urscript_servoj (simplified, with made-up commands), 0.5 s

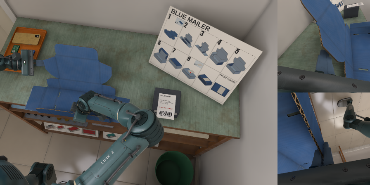R joints 94 36 -127 104 106 -36 -38, 401 -83 34, -7 43 -90, -100 -5 6, 3. L joints 56 38 -72 73 -43 34 -108, 596 83 112, 36 -87 -34, -88 -19 -44, 0. Torso joints 410. Base. Camera 156 -402 984, 40 7 -92, 19 -98 1
right: servoj([1.6393, 0.6241, -2.2090, 1.8235, 1.8520, -0.6226, -0.6645])
right: rq_move(249)
left: servoj([0.9837, 0.6719, -1.2571, 1.2794, -0.7556, 0.5947, -1.8823])
left: rq_move(255)
set_torso([0.410])
set_base([0.000, 0.000, 0.0000])

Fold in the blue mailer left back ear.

right: servoj([1.4890, 0.5238, -2.0500, 1.4643, 2.2406, -1.0300, -0.9223])
right: rq_move(255)
left: servoj([0.9856, 0.6723, -1.2580, 1.2800, -0.7558, 0.5949, -1.8799])
set_torso([0.409])
set_base([0.000, 0.000, -0.0002])
